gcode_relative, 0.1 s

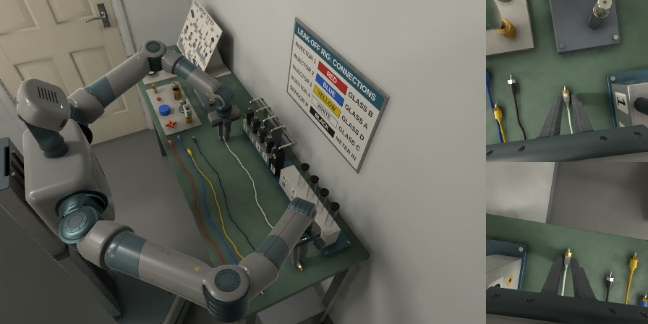R 652 -452 25, 0 -14 -99, -100 -2 0, 22. L 649 207 26, 0 13 -99, 100 -1 0, 22. Base. Camera 276 -831 1129, 27 59 -76, 91 -42 -1

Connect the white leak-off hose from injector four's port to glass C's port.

T1 G91 G1 X-0.2 Y0.0 Z-1.8
T2 G91 G1 X-0.1 Y0.3 Z-1.6
